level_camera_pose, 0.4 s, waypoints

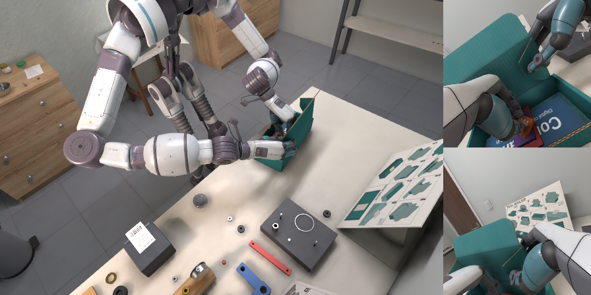R 157 763 640, 57 49 66, 79 -14 -59, 19, tips 21 41 151, 30 79 153, 6 81 153. L 178 838 745, 14 98 -11, -79 18 59, 5, tips 22 -46 153, 30 -71 155, 6 -71 155. Base. Camera 907, -8 77 63, 99 10 0
R539691410557549566579486441019t500500500i500500500m500500500 L545709436514598489421518559005t500500500i500500500m500500500 B500500500

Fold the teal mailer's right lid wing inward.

R542691410557549566579486441004t501509497i500493499m500495499 L544712436514598490421517559019t502515503
